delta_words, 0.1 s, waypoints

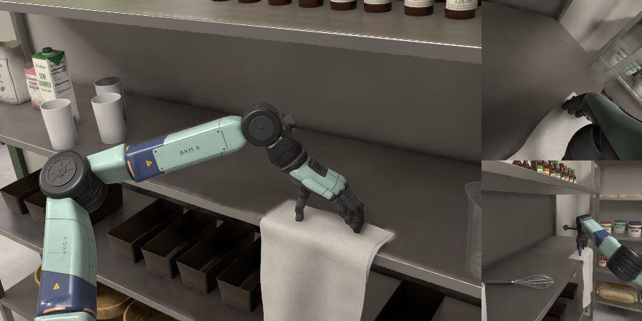R 124 625 926, 2 100 -1, 96 -3 -29, 96, tips 15 -9 123, 21 106 124, 4 106 126, -13 107 121, -28 103 103. Camera 640, -4 46 89, 100 8 0

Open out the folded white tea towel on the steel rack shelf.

R down 6 tipleft 1t499502500i500500500m500499501r500500500l500501499
